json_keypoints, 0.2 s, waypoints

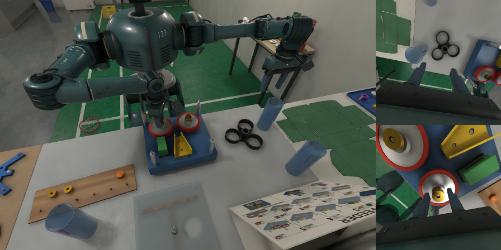R 309 -24 132, 0 0 -100, 90 -45 0, 42. L 417 412 293, 0 0 -100, -7 -100 0, 60. Base. Camera 826 -76 693, -62 22 -76, 32 95 1
{"right": {"points": [309.8, -24.0, 252.3, 281.5, -10.1, 132.4, 337.2, -37.8, 132.2]}, "left": {"points": [416.6, 411.8, 413.2, 413.8, 371.9, 293.2, 419.5, 451.4, 293.1]}, "base": [0.0, 0.0, 0.000]}

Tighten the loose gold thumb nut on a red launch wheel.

{"right": {"points": [309.8, -23.9, 251.3, 278.7, -18.2, 131.4, 339.9, -29.6, 131.2]}, "left": {"points": [416.7, 411.8, 412.1, 413.8, 371.8, 292.1, 419.5, 451.4, 292.0]}}
